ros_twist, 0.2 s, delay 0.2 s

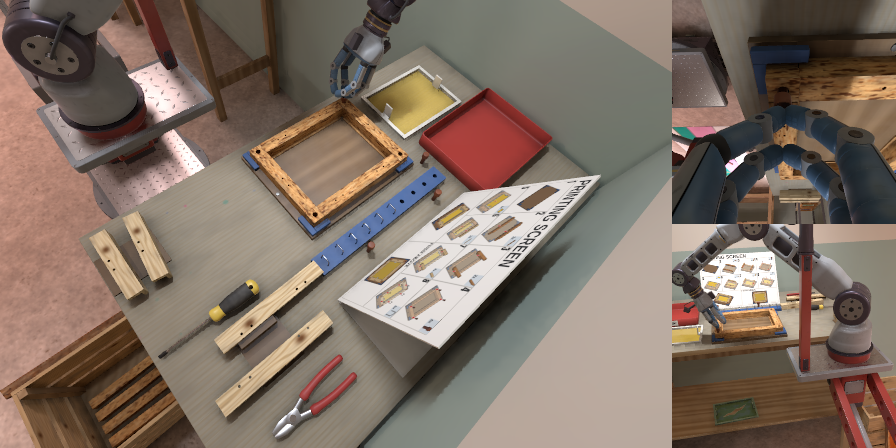R 588 468 906, 0 -48 -87, 100 0 0, 0, tips 18 -4 146, 18 7 147, -18 4 146, -18 -7 146. Base. Camera 1036 -15 1505, -27 35 -90, 65 75 10

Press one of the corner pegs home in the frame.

twist: {linear: {x: 0.000, y: 0.001, z: -0.021}, angular: {x: 0.00, y: 0.00, z: 0.00}}
gripper: {position: 0.000}
thumb: {thumb_x: 0.000, thumb_y: 0.011, thumb_z: -0.005}
index: {index_x: 0.000, index_y: -0.011, index_z: -0.006}
middle: {middle_x: 0.000, middle_y: -0.015, middle_z: -0.006}
ring: {ring_x: 0.000, ring_y: 0.011, ring_z: -0.010}
cmd_vel: {linear: {x: 0.000, y: 0.000}, angular: {z: 0.00}}
